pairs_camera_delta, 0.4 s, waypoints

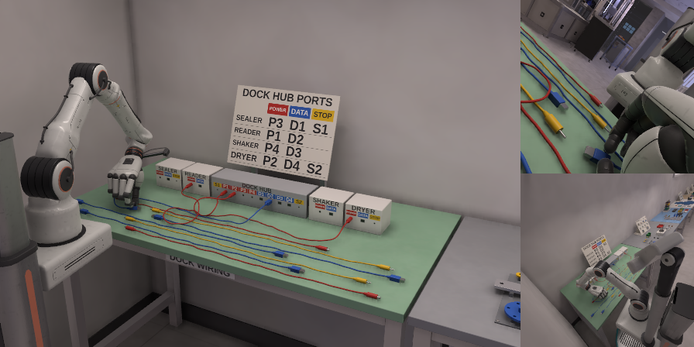R -458 122 2044, -2 100 1, -11 1 -99, 0, tips 25 51 155, 26 82 157, 9 62 106, -14 57 94, -31 55 85. Base. Camera 831, -1 -94 -35

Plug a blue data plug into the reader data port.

position x=+0 y=+1 z=+0 rotation rx=-0.1 ry=+0.0 rz=+0.0 thumb thumb_x=+0 thumb_y=+4 thumb_z=-1 index index_x=+1 index_y=-5 index_z=-2 middle middle_x=+0 middle_y=+0 middle_z=+0 ring ring_x=+0 ring_y=+0 ring_z=+0 little little_x=+0 little_y=+0 little_z=+0 | base forward=+0 left=+0 turn_left=+0.0
